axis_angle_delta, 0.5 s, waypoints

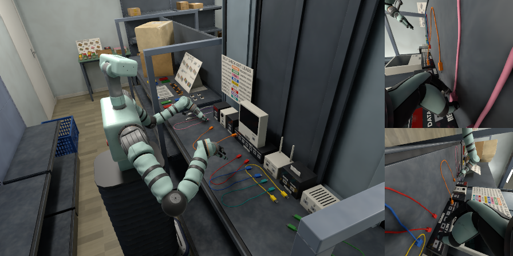R 436 -257 118, 67 -18 -72, 25 97 0, 14, tips 13 21 104, 13 58 106, 6 36 62. L 568 283 11, 70 6 -71, -7 100 0, 5, tips 13 -26 104, 13 -51 105, 6 -37 55. Base. Camera -10 -1087 882, 27 80 -53, 93 -36 -7

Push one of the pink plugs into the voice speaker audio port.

right position: 0.0 0.1 0.0; gripper: 1.5; thumb: 0.0 0.0 0.0; index: 0.0 0.0 0.0; middle: 0.0 0.0 -0.1
left position: -0.5 -4.1 4.0; gripper: 0.0; thumb: 0.1 -0.7 -0.1; index: 0.1 0.7 -0.2; middle: 0.0 0.0 -0.1
base: 0.0 0.0 0.0
